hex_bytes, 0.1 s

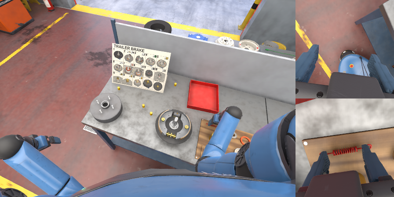R 436 851 342, 4 99 12, 95 0 -30, 63. L -478 682 168, -14 96 24, 87 0 50, 94. Base. Camera 879, 0 84 54, 100 0 0

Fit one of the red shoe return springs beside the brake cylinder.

7FF802820800800800558800800800800800800000800800800
